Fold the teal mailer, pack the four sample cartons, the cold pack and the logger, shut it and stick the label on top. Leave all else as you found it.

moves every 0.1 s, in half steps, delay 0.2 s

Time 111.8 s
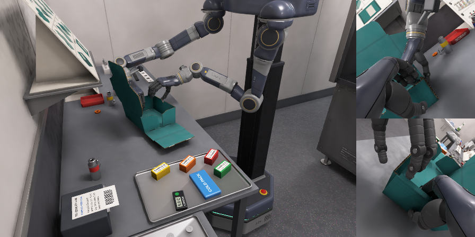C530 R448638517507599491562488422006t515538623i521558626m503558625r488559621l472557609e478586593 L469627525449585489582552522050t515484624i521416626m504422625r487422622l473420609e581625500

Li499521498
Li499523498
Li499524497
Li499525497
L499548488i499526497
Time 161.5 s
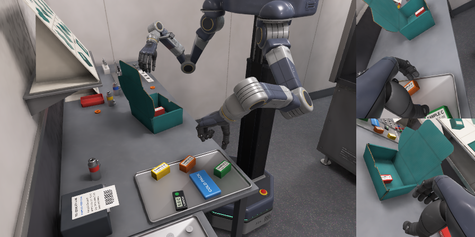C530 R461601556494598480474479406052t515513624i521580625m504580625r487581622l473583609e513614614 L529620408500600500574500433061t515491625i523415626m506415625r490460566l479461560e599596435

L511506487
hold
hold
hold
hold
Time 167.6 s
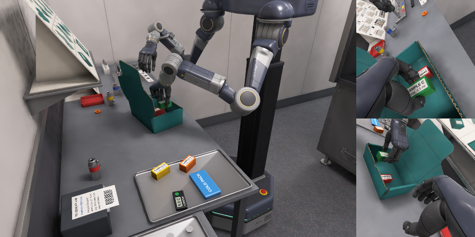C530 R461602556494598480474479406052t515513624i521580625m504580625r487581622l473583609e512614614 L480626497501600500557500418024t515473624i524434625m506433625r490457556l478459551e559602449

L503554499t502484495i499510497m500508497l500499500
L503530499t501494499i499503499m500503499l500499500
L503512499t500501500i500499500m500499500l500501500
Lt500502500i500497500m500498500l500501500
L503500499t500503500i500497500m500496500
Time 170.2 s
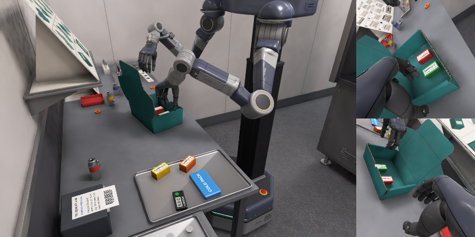C530 R461601556494598480474479406052t515513624i521580625m504580625r487581622l473583609e512614614 L489615474492599493560500420061t515491624i524415625m506415625r490459566l478461559e573602442

L536500415495496506500e544502493
L518500415495496506500e526492488
L493500416496496504500
L472500417496498504500
L461500416496498504500
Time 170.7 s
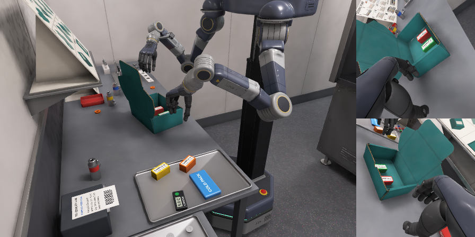C530 R461601556494598480474479406052t515513624i521580625m504580625r487581622l473583609e513614614 L497615450486598489563500423061t515491624i524415625m506415625r490459566l478461559e583602439

L462500414496496504500
L469502413493496505500
L478506411492496507500
L483510409494496508500
L486520412494496508500
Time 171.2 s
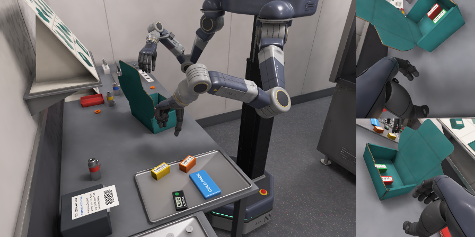C530 R461602556494598480474479406052t515513624i521580625m504580625r487581622l473583609e513614614 L488616425482597484566499424061t515491624i524415625m506415625r490459566l478461559e577594434

L487532418494496508500
L493530443496496504500
L498514477496498503500
hold
hold
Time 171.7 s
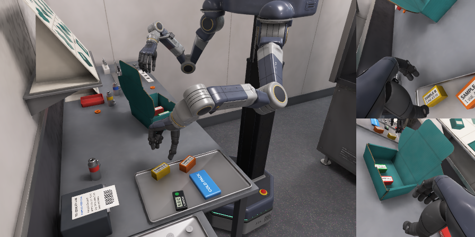C530 R461601555494598480474479406052t515513624i521580625m504580625r487581622l473583609e513614614 L484622405478595480568500427061t515491624i524415625m506415625r490459566l478461559e574590432

hold
L502500501
L500518500t500495500i500505500m500505500e500500500
L499550502500498500500e502510505
L501566503t500494500i500506500
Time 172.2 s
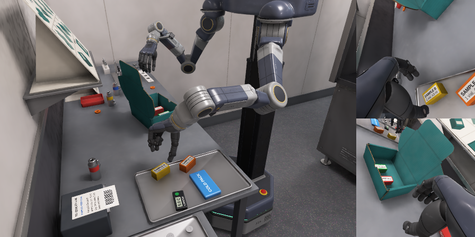C530 R461601556494598480474479406052t515513624i521580625m504580625r487581622l473583609e513614614 L484623404477595479568500427061t515491624i524415625m506415625r490459566l478461559e574590433

L501562503500498500500t500495500i500505500m500505500
L502544501t500489500i500512500m500512500
L502520501t500489500i500512500
Lt500490500i500513500m500512500
Lt500490500i499500499m500512500
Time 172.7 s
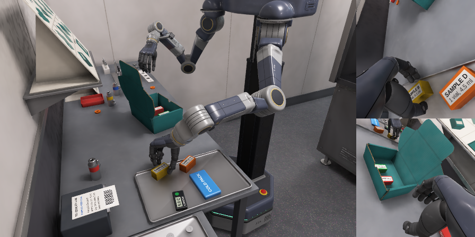C530 R461601556494598480474479406052t515513624i521580625m504580625r487581622l473583609e513614614 L483637405478595479569500428040t515481624i524425626m506427625r490459566l478461559e574594435

L504490497t500490500m500510500
L504470497t501495498i499508498m500502498r500500499
L503452499t500493497m500502497r500500497l501500498
L504448502t500490497i500513499m500507496
L503458504t500488497i499508499r500500497l501500497
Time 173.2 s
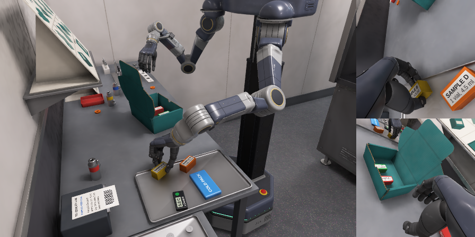C530 R461602555494598480474479406052t515513624i521580625m504580625r487581622l473583609e513614614 L483633404478595479569500428027t516474625i523431625m506433626r490459566l478461559e574593434

L501480503
Lt502484497m499507498r500500497l500500498
Lt502483496i499507498l500499498
L502498501t502482495i499508498m499508497r500499497
L507484521
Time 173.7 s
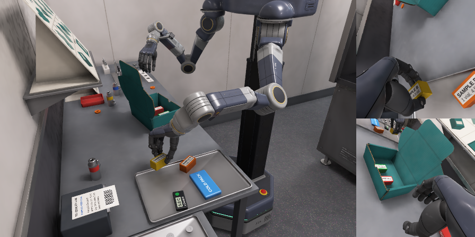C530 R461601556494598480474479406052t515513624i521580625m504580625r487581622l473583609e513614614 L483627405478595479569500428025t515474624i523434626m506435625r490460562l479461556e574591433

L515464555500502500500t502481495i499510498m500510497r500499498l500499498
L521454580500504500500
L523456588500506500500t502479494i499511497m500511496r500499498e528518507
L524468590500508500500
L522478594500510500500t502477493i499512496m499512495r499499498l500500499
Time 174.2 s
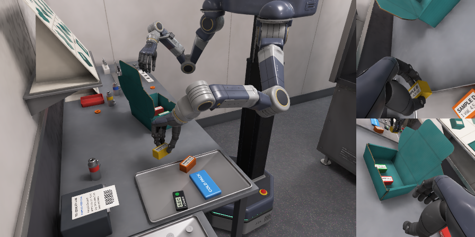C530 R461601556494598480474479406052t515513624i521580625m504580625r487581622l473583609e513614614 L486619417477595479568500426025t515474624i524434626m506435626r490459559l478459553e580596435

L522484596503510499500
L522490596503508499500t503476492l500499499
L521494597500506500500
L520498599500504500500e505522521
L512498597500504500500e500516518
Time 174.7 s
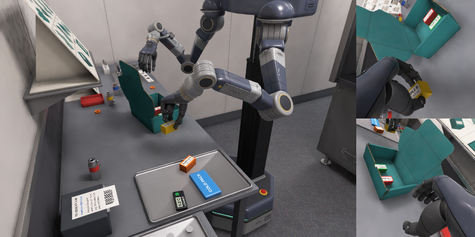C530 R461601556494598480474479406052t515513624i521580625m504580625r487581622l473583609e513614614 L492614443476595481562500421024t515474624i524434626m506435626r490458557l478458552e584603441

L503498593500504500500e489514517
L486500587503504499500e471506513
L463502580e453496505
L445502575500502500500e439486501
L436502571
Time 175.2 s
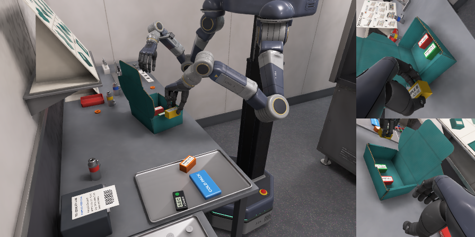C530 R461601556494598480474479406052t515513624i521580625m504580625r487581622l473583609e513614614 L492614469475595482559500419024t515474624i524434626m506435626r490458557l478458551e578606445

L434500570502502501500
L433500572
L432502569499502502500
L434506565499504502500
L444520559
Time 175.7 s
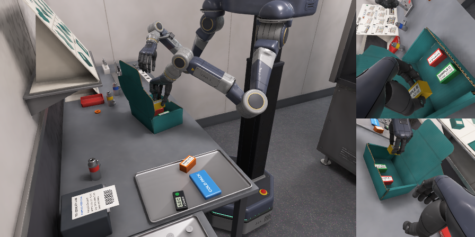C530 R461602556494598480474479406052t515513624i521580625m504580625r487581622l473583609e513614614 L473615489476595482558499418024t515474624i524434626m506435626r490458557l478458551e558600448

L459542547
L477560529e495514520
L490572511e513522515
L499570502t503477493i498513496r500499499l500500499e520526514
L503560499e519522512
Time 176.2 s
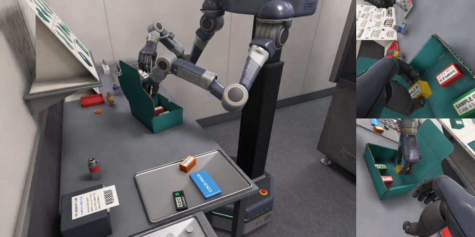C530 R461602556494598480474479406052t515513624i521580625m504580625r487581622l473583609e513614614 L461626502475595482556499417024t515474624i524434626m506435626r490458557l478458551e551601455

L504542497t501488497i499506498m500506498
L501520498t499500500i500499500m500500501r500501501l500500501
L503506499t500501500i500498500m500498500
L503504499t500502500i500497500m500497500
Lt501503499i500496500m500496499
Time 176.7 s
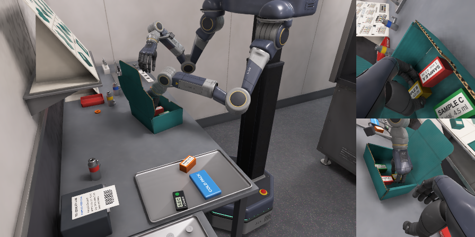C530 R461601556494598480474479406052t515513624i521580625m504580625r487581622l473583609e513614614 L461638502475595483556500417027t515476625i524434625m506434626r490457556l477458551e554604457

Lt500507500i500492500m500492500r500500502l501501502
Lt500507500i500492500m500491500r500502503l501501503
Lt500505500r500502506l501502505
Lt500502500r500500504
L504486500i499499500r500500504
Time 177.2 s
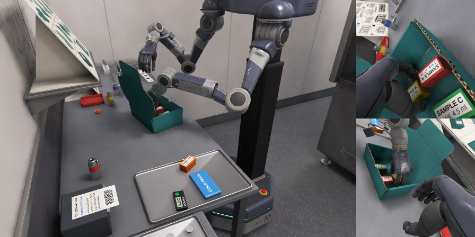C530 R461602556494598480474479406052t515513624i521580625m504580625r487581622l473583609e513614614 L461638502475595483556500417043t515483624i524425625m506425626r490459559l478459554e554604457

L509450500l500500502
L516422495t500501500i500498500m500498500r500501503
L531426482501498498500i500498500r500500502
L546442465504496497500t500504500i500496500m500496500l501500501
L558458446504494496500r500500501e540504469
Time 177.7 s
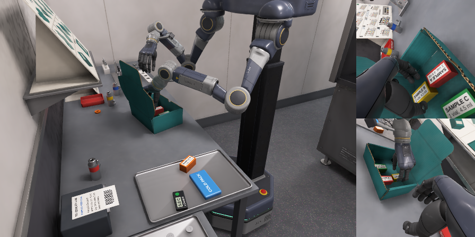C530 R461602556494598480474479406052t515513624i521580625m504580625r487581622l473583609e513614614 L463627501475595483557500418047t515484624i524422625m506422626r490460565l478460558e554602453

L568470436504492496500t500505500i500495500m500495500e553508470
L571476433504494496500t500504500l500501501
L571480430505494494500t500504500i500496500m500496500
L566484426504492491500
L559488422504492491500
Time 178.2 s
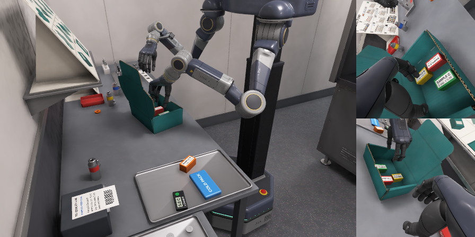C530 R461601556494598480474479406052t515513624i521580625m504580625r487581622l473583609e513614614 L480617486479597485561502421058t515489624i524417625m506416626r490460566l479461559e569605447

L554494415505492494500
L550500413506490492500e549500487
L546500411506490492500
L541500409506490492500
L533502407506490492500
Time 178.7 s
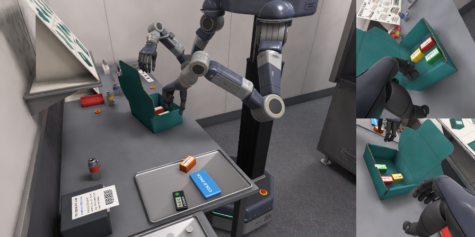C530 R461601556494598480474479406052t515513624i521580625m504580625r487581622l473583609e513614614 L495615463486598489568501427062t515491624i524415625m506415626r490460566l478461560e583606444

L525504405506490492500
L518506402506490492500
L513506402506490492500e502470470
L512508403506490492500e500466469
L512514405505490494500
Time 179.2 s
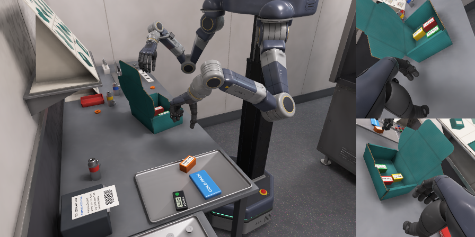C530 R461602556494598480474479406052t515513624i521580625m504580625r487581622l473583609e513614614 L503616436494600495575501433062t515491624i524415625m506415626r490460566l478461560e587601438

L513528411505490494500
L512534428504492496500
L506520461
hold
hold
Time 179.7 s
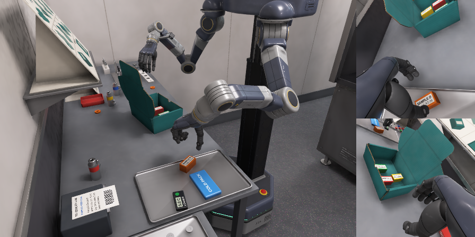C530 R461601555494598480474479406052t515513624i521580625m504580625r487581622l473583609e513614614 L506623413500600501580501440062t515491624i524415625m506415626r490460566l478461560e585595434

hold
hold
hold
hold
L499498502
hold
